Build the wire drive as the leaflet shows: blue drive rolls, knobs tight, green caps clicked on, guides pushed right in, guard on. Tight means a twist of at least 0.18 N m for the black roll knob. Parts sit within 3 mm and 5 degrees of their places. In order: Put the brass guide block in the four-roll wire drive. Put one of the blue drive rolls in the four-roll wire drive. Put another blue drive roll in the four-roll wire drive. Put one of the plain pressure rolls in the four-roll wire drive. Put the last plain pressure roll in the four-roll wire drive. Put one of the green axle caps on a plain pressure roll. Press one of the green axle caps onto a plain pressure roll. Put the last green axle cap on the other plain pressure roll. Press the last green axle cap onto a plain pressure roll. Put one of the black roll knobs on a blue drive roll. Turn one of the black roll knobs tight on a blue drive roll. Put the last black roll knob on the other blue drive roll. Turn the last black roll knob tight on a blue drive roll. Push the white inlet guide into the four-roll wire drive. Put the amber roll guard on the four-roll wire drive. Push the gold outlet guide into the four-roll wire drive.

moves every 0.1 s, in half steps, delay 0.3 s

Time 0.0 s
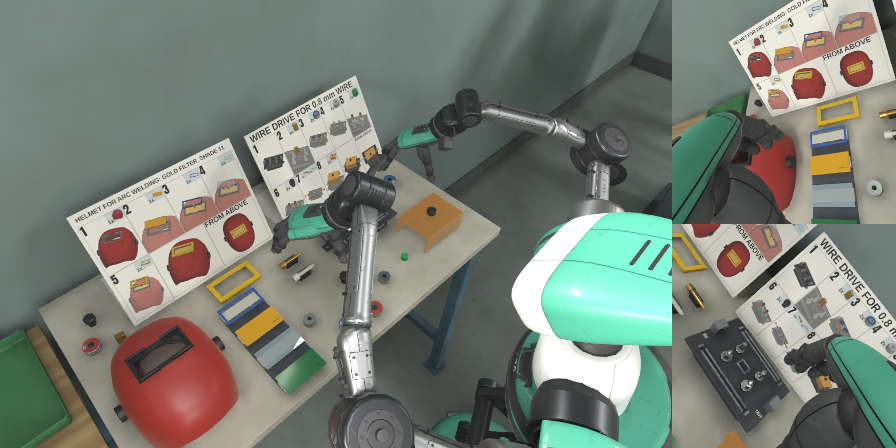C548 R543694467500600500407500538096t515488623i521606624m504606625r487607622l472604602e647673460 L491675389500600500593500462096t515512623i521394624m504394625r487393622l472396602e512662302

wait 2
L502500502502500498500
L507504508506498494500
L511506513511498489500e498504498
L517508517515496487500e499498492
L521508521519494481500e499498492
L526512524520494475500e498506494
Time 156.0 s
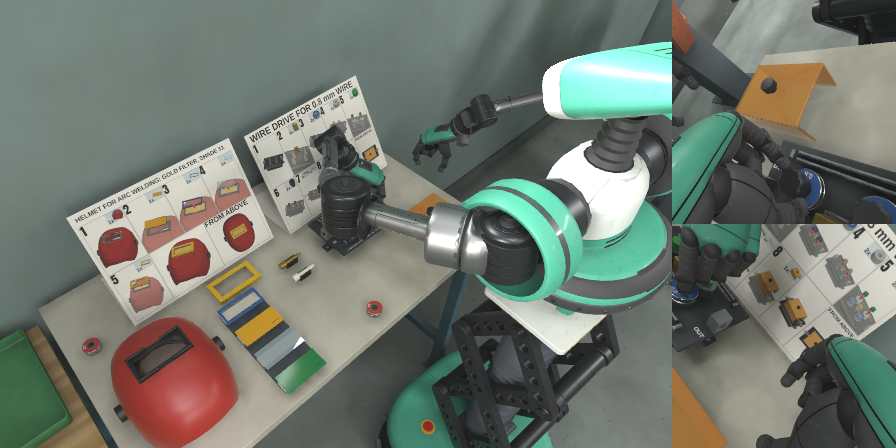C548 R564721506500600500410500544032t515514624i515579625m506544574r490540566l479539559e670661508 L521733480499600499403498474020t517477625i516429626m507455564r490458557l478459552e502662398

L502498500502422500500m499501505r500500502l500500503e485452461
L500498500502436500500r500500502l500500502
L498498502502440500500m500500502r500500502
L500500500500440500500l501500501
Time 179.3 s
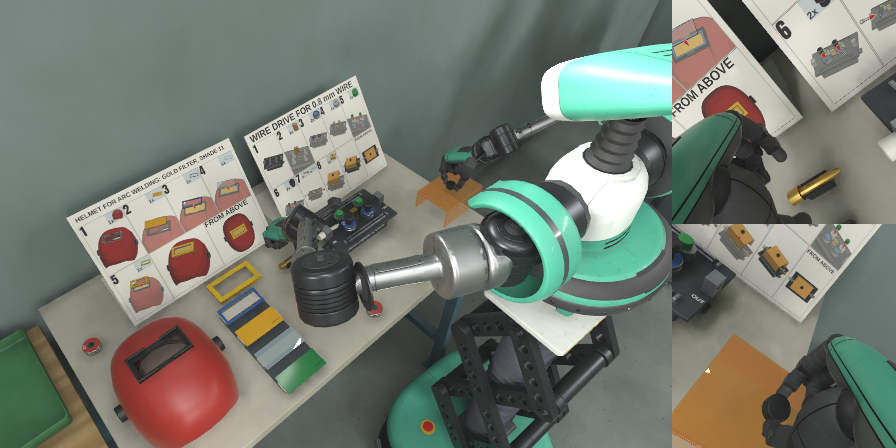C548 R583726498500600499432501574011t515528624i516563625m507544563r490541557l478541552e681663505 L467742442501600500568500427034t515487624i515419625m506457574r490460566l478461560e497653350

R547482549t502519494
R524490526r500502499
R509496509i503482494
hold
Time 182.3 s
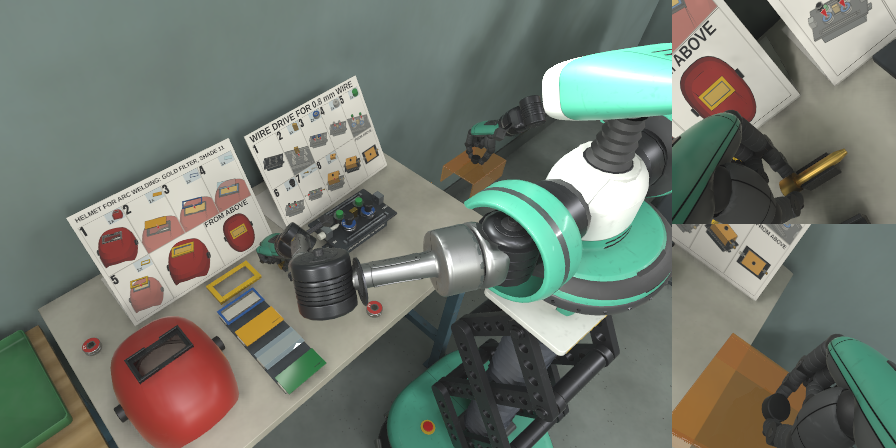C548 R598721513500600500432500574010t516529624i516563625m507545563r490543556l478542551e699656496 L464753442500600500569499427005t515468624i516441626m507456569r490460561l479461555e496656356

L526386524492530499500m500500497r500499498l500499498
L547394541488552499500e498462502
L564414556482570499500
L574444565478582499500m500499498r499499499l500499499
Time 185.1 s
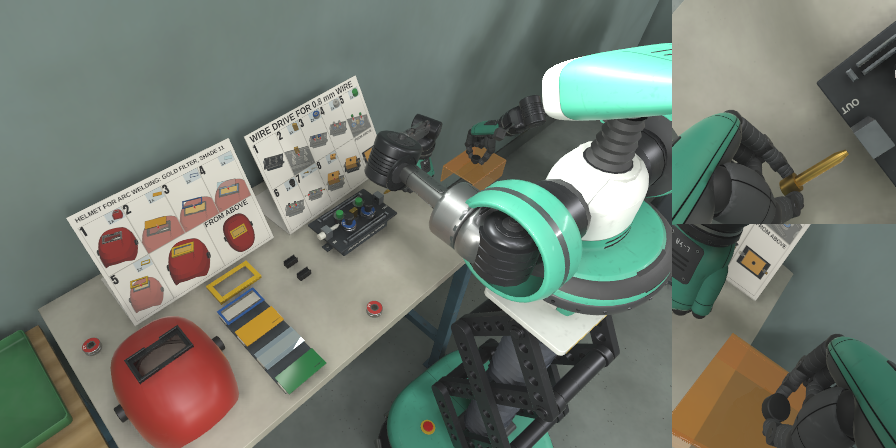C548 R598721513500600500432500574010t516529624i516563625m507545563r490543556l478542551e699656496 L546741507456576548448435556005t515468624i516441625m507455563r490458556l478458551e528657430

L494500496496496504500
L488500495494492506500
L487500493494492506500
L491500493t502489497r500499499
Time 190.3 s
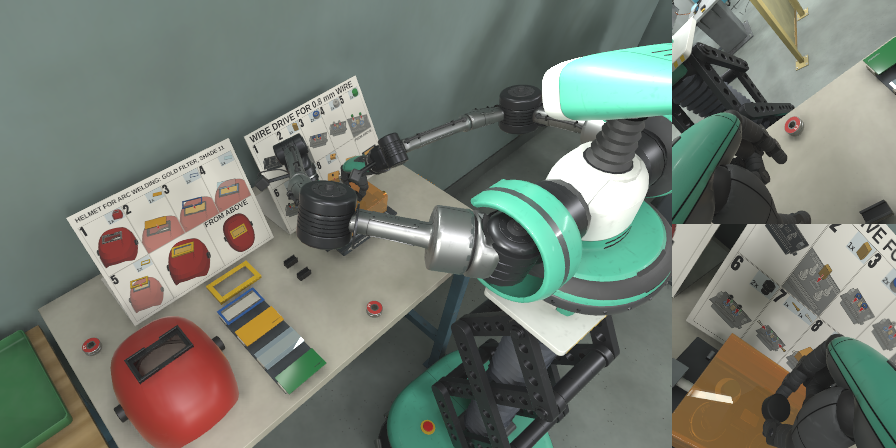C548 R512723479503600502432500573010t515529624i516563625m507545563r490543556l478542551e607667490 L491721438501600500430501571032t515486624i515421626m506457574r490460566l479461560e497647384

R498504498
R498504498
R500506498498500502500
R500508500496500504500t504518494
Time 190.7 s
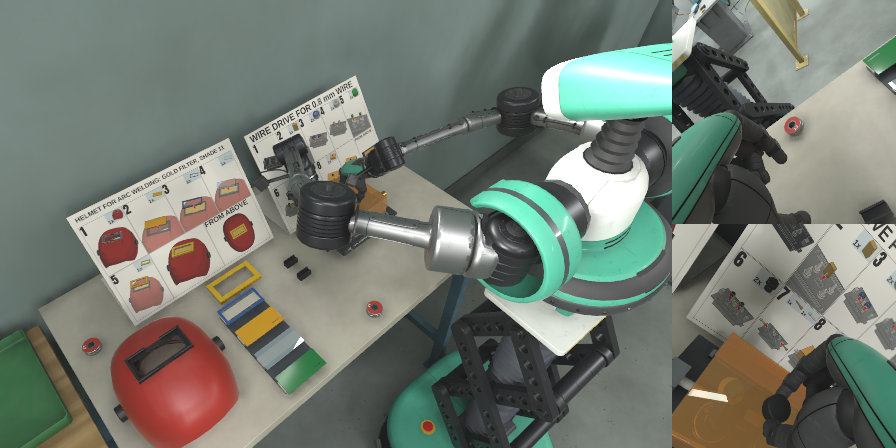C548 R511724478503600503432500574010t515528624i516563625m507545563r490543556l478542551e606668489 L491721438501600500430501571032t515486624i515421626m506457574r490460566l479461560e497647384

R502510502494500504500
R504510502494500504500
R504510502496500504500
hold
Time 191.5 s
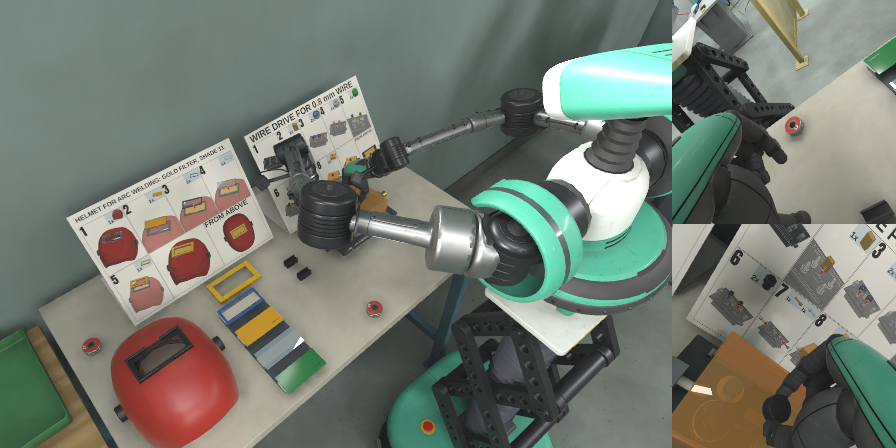C548 R512726479499600499432500574010t515528624i516563625m507545563r490543556l478542551e609669491 L491721438501600500430501571032t515486624i515421626m506457574r490460566l479461560e497647384

R498488498
hold
hold
hold
hold
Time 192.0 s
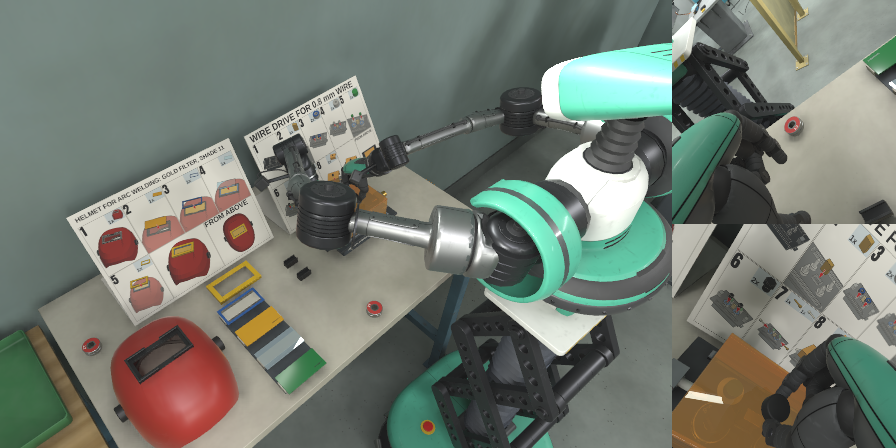C548 R512724479499600499432500574010t516528624i516562625m507545563r490543556l478542551e609669491 L490721438501600500430501571032t515486624i515421626m506457574r490460566l479461560e496647384

R500498500500498500500
R502494500498494502500 L500500500
R504488502496492502500
R504488504496492504500
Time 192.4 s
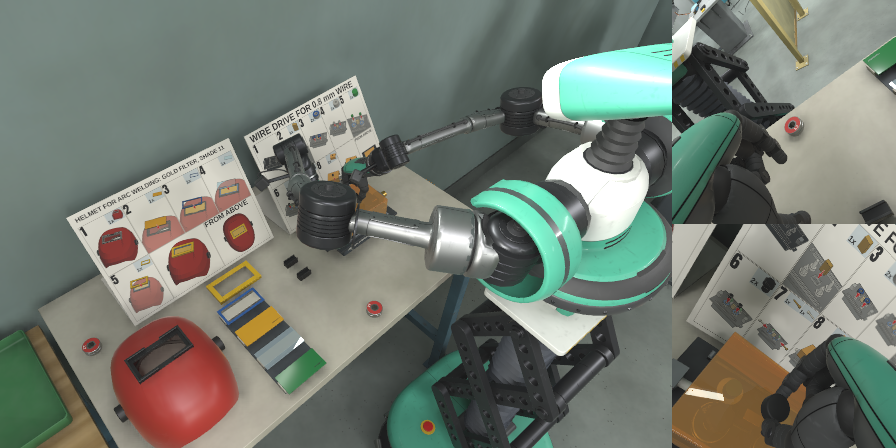C548 R512724479499600499432500573010t517528624i516562625m507545563r490543556l478542551e609669491 L491721438501600500430501571032t515486624i515421626m506457574r490460566l479461560e497647384

R504494504496496504500
R504500502496500504500
R502504502496500502500
R502506502498500502500e504498504
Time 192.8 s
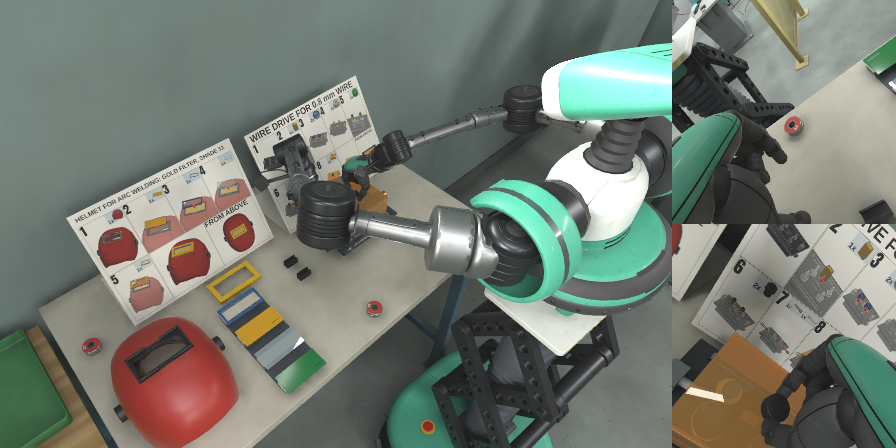C548 R512723479497600497429500570010t517528624i516562625m507545563r490543556l478542551e612669493 L491721438501600500430501571032t515486624i515421626m506457574r490460566l479461560e497647384

R502508502
R504506504
Rt501518495
R502502500502500498500
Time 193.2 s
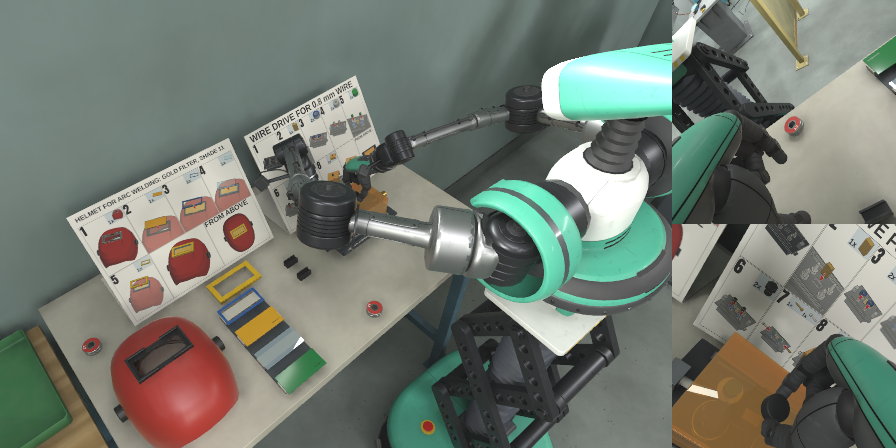C548 R513724480495600495429500570010t517528624i516562625m507545563r490543556l478542551e613669494 L491721438501600500430501571032t515486624i515421626m506457574r490460566l479461560e497647384

R498504496504500496500
R496506494506500494500
R496506494506500494500
R496504496504500496500
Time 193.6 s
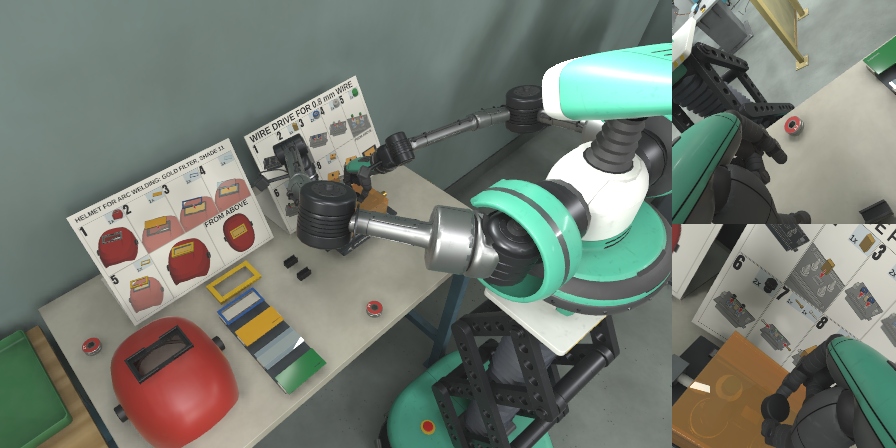C548 R513725480497600496429500570010t517528624i516562625m507545563r490543556l478542551e612669494 L491721438501600500430501571032t515486624i515421626m506457574r490460566l479461560e497647384

hold
hold
hold
Rt500509498i501491497
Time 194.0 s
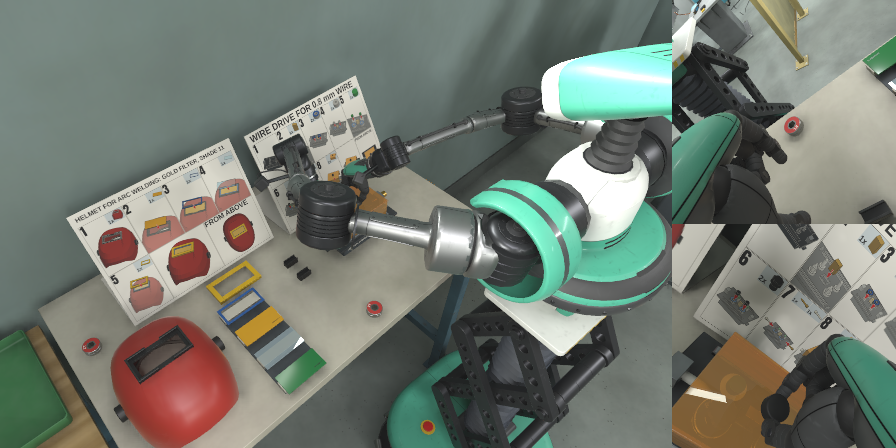C548 R512726479500600499429501570010t517528624i516562625m507545563r490543556l478542551e610669492 L491721438501600500430501571032t515486624i515421626m506457574r490460566l479461560e497647384

R502498502t500499500i500499500
R504496502i500501500
R506490502t500499500i500501500
R514466501t500498500i500502500
R528442500t500497500i500502500
R566436498t499492500i500509500m500499504r500498504l500499503e547470541
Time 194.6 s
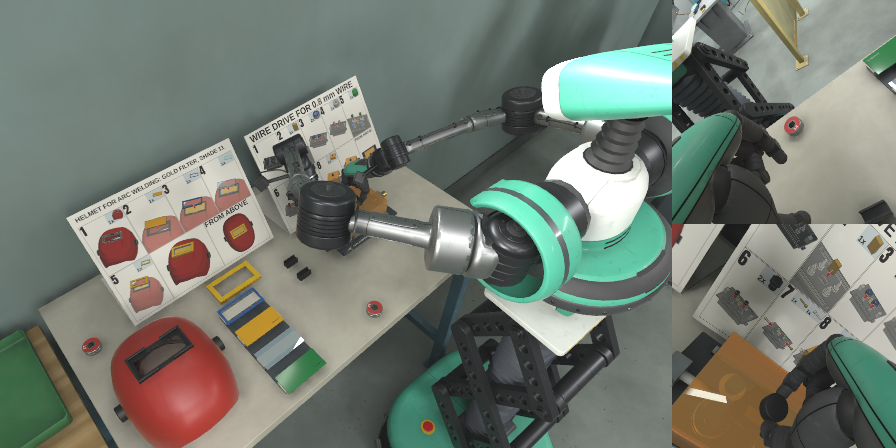C548 R513726479500600499429501570013t517527624i515564625m507545563r490543556l478542551e611669492 L491721438501600500430501571032t515486624i515421626m506457574r490460566l479461560e497647384

R604446495t499488500i500514500m500498507r500499503
R624450496t499484500i500518500m500498507r500498507l501498506
R628452496500500498500t499482500i500518500m499500506r500499504l500499504
R626454496t500488500m499501504r500500504l500500503e593478538
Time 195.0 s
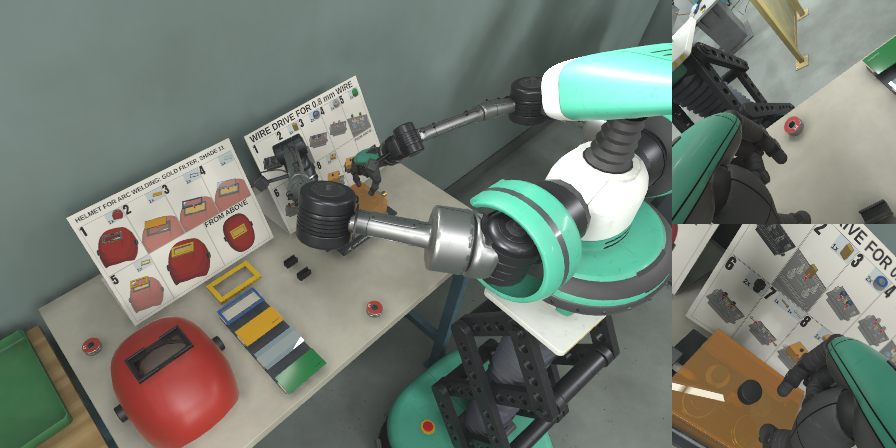C548 R525714479499600499429500570024t516519624i515573625m507544567r490542559l478541553e620664500 L490721438501600500430501571032t515486624i515421626m506457574r490460566l479461560e497647384

R618458494t500494500m500501503r500500502l500500502e590476530
R596466494500500498500t500498500r500500502e578482521
R570474495m500500501e555488510
R540488497r500500501l501500501e532494506
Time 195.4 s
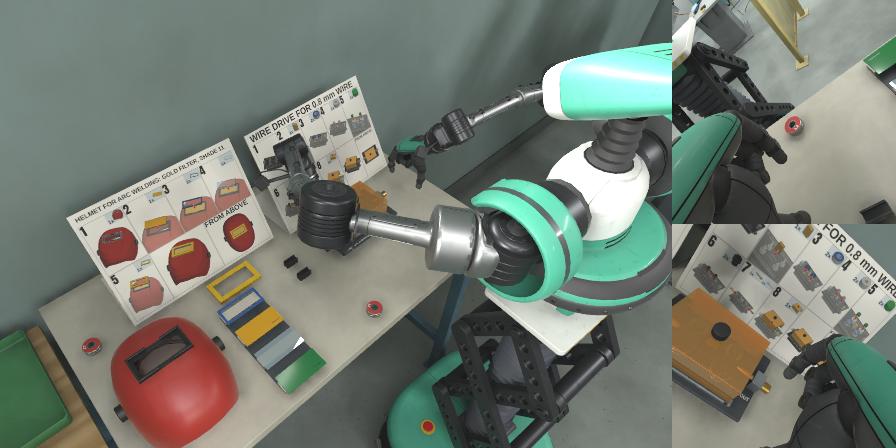C548 R550705478499600500429499570050t515502624i515591625m506544573r490541564l478540557e639660508 L491721438501600500430501571032t515486624i515421626m506457574r490460566l479461560e497647384

Rr500499501
hold
R498500500r500499501
Rl500499501
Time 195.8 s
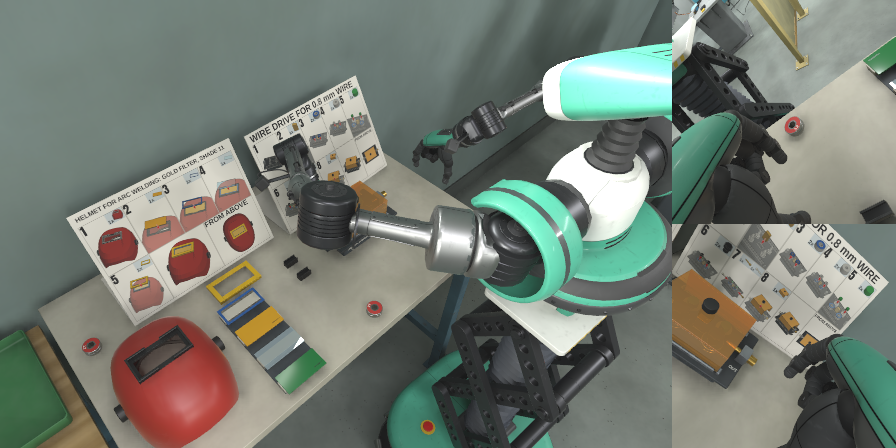C548 R560702477499600500429500570051t515501624i515591625m506544574r490541565l479540559e648659510 L491721438501600500430501571032t515486624i515421626m506457574r490460566l479461560e497647384

hold
hold
hold
hold
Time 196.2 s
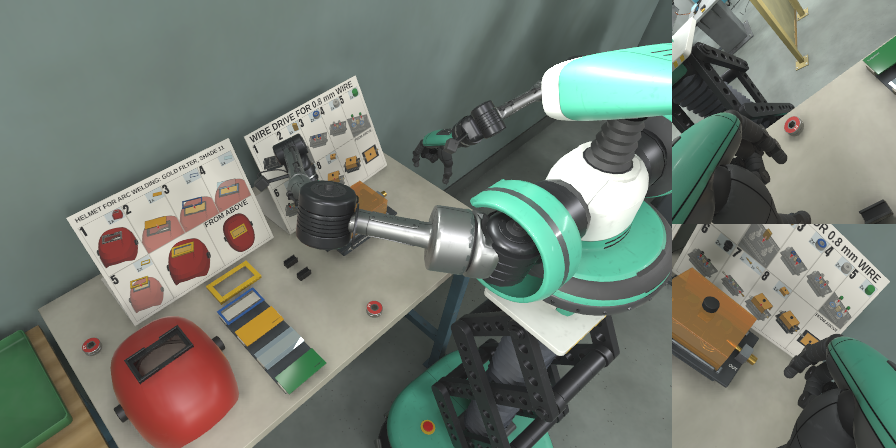C548 R559702477500600500429500570051t515501624i515591625m506544574r490540566l479539560e647659510 L491721438501600500430501571032t515486624i515421626m506457574r490460566l479461560e497647384

hold
hold
hold
hold
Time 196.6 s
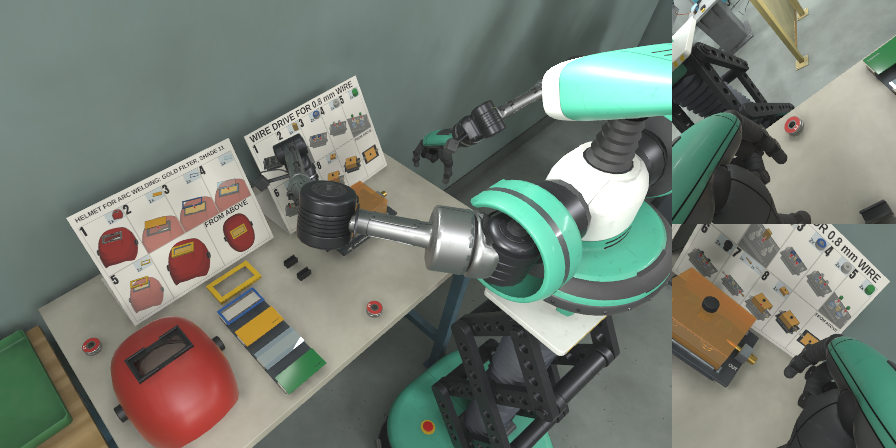C548 R559702477500600500429500570051t515501624i515591625m506544574r490540566l479539560e647659510 L491721438501600500430501571032t515486624i515421626m506457574r490460566l479461560e497647384

hold
hold
hold
hold
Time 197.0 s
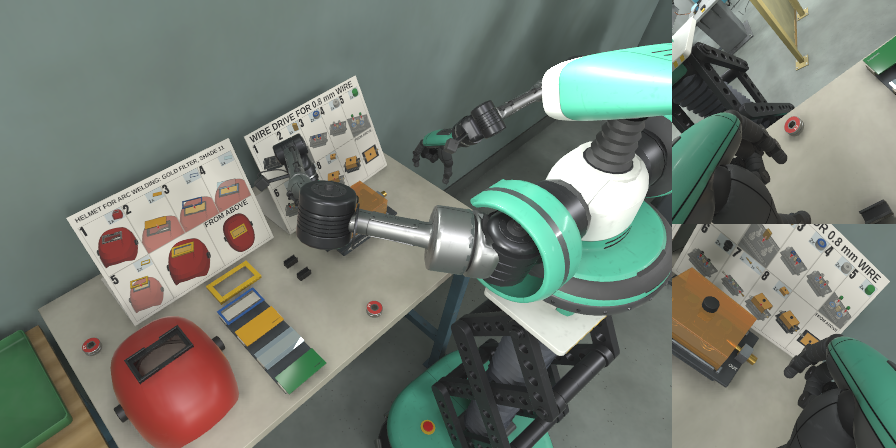C548 R559702477500600500429500570051t515501624i515591625m506544574r490540566l479539560e647659510 L491721438501600500430501571032t515486624i515421626m506457574r490460566l479461560e497647384

done
